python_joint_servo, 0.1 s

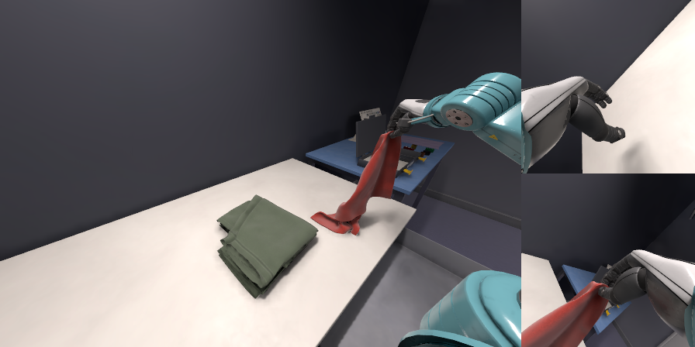R joints 104 121 -59 118 -127 69 -133, 335 -676 1169, 37 -44 -82, 53 -63 57, 1, tips 16 40 123, 21 56 125, 4 56 125. L joints 33 83 -10 136 60 -62 43, 484 316 991, 25 -4 -97, -95 17 -26, 56, tips 15 -11 125, 22 -82 125, 4 -83 125. Torso joints 221. Base. Head -38 28. Camera 177 -56 1303, 69 -54 -47, -62 -79 0
right.servo_j([1.823, 2.114, -1.034, 2.067, -2.213, 1.196, -2.325])
right.gripper.move(0.001)
right.move_thumb(0.016, 0.040, 0.123)
right.move_index(0.021, 0.056, 0.125)
right.move_middle(0.004, 0.056, 0.125)
left.servo_j([0.569, 1.452, -0.167, 2.369, 1.054, -1.077, 0.747])
left.gripper.move(0.056)
left.move_thumb(0.015, -0.011, 0.125)
left.move_index(0.022, -0.082, 0.125)
left.move_middle(0.004, -0.083, 0.125)
torso.move(0.221)
base.move(0.000, 0.000, 0.000)
head.move(-0.664, 0.489)

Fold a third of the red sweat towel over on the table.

right.servo_j([1.717, 2.131, -1.014, 2.068, -2.223, 1.142, -2.268])
right.gripper.move(0.000)
right.move_thumb(0.016, 0.046, 0.121)
right.move_index(0.021, 0.050, 0.123)
right.move_middle(0.004, 0.053, 0.124)
left.servo_j([0.593, 1.407, -0.204, 2.349, 1.041, -1.105, 0.722])
left.gripper.move(0.057)
left.move_thumb(0.015, -0.012, 0.125)
torso.move(0.241)
base.move(0.000, 0.000, 0.001)
